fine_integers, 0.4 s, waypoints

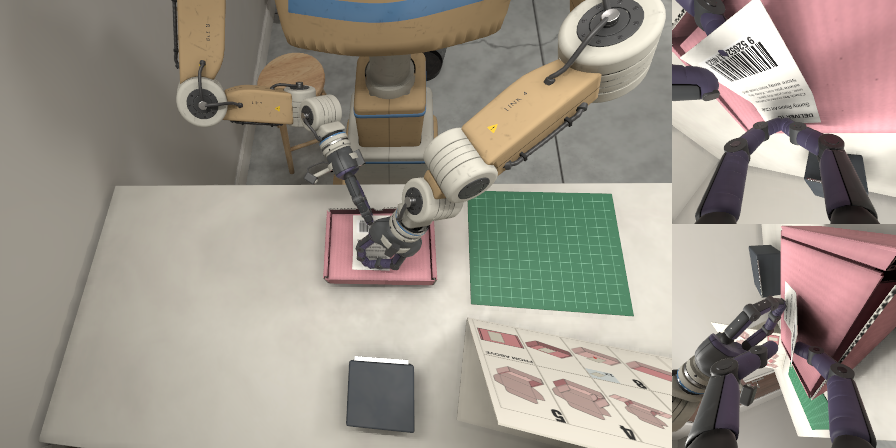R 410 -32 909, 83 44 -35, -39 0 -92, 16, tips 0 -15 146, 0 18 147. L 498 -25 883, 22 -42 -88, 33 88 -33, 0, tips 0 2 144, 0 -7 146. Base. Camera 659 20 1573, -33 -16 -93, -8 99 -15
40981,-3150,90916,-15921,11727,-5950,1647,0,-1502,14557,0,1806,14729,49809,-2452,88327,4163,27645,-5645,0,0,220,14435,0,-697,14615,0,0,0

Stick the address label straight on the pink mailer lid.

39262,-4025,91651,-15920,11719,-5949,1537,0,-1513,14634,0,1621,14624,49823,-2403,88190,4156,27651,-5627,0,0,-2583,12532,0,3517,11254,-2,4,2
